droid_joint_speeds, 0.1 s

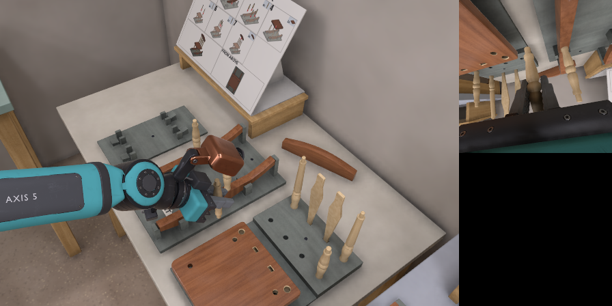R joints 26 11 110 -43 12 49, 790 -388 826, 62 -46 -64, 59 80 0, 19. Base. Camera 337 -621 1514, 61 30 -73, 44 -90 0

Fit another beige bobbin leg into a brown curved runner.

[-0.32, -0.06, 0.09, -0.39, 0.02, 0.42, 1.00, 0.000, 0.000, 0.00]
